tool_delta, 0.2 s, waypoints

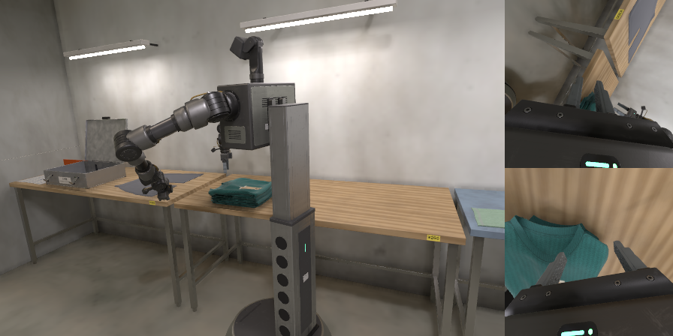R -204 488 2106, -1 100 1, 7 -1 100, 88. L -489 512 1663, -4 61 79, -3 -79 61, 23. Base. Camera 646, -1 23 97, 100 6 0

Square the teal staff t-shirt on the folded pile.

R497509506500499516500 L500500500 B500500500
